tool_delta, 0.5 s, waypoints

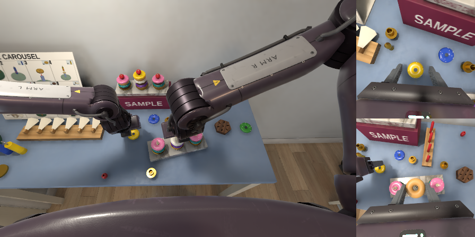R -2 484 273, -11 90 42, 97 0 25, 49. L -208 574 335, -10 91 40, 97 0 25, 70. Base. Head -2 56. Camera 633, 0 83 55, 100 0 0

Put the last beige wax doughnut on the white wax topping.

R498501506500500500496 L500500500 B500500500
